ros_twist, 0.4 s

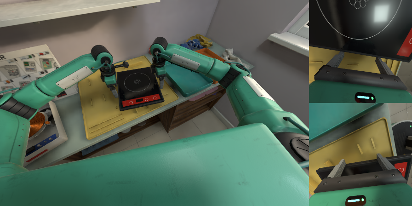R 589 -137 893, -1 -2 -100, -100 -5 1, 100. L 574 129 893, 0 3 -100, -100 -5 -1, 100. Base. Camera 126 -18 1361, 54 -11 -84, -20 -98 0

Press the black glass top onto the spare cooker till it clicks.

right_twist: {linear: {x: 0.000, y: -0.001, z: 0.000}, angular: {x: 0.00, y: 0.00, z: 0.00}}
right_gripper: {position: 0.100}
left_twist: {linear: {x: 0.000, y: -0.001, z: 0.000}, angular: {x: 0.00, y: 0.00, z: 0.00}}
left_gripper: {position: 0.100}
cmd_vel: {linear: {x: -0.034, y: 0.239}, angular: {z: 0.315}}
